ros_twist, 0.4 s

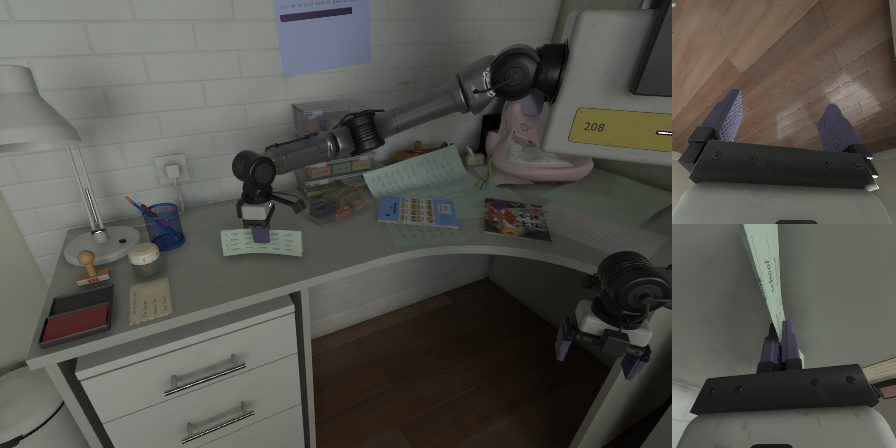R 357 -716 802, 0 0 -100, 94 34 0, 2. L 379 -7 731, 0 0 -100, 0 100 0, 94. Camera 978 -250 1263, -80 -35 -49, -40 92 0

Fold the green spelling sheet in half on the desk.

right_twist: {linear: {x: -0.006, y: 0.005, z: 0.002}, angular: {x: -0.12, y: 0.33, z: 0.00}}
right_gripper: {position: 0.004}
left_twist: {linear: {x: 0.000, y: 0.000, z: 0.000}, angular: {x: 0.00, y: 0.00, z: 0.00}}
left_gripper: {position: 0.094}
